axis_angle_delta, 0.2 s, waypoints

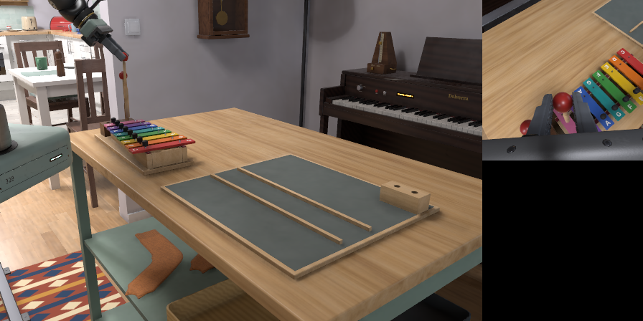R 105 504 1060, 67 18 -72, 26 -96 1, 24. Base. Camera 776 -671 1186, -24 91 -32, 97 26 0

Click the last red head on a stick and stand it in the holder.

position: -6.1 2.6 -1.6; rotation: 0.13 -0.04 0.99 0.5; gripper: 0.0
base: 0.0 0.0 0.0
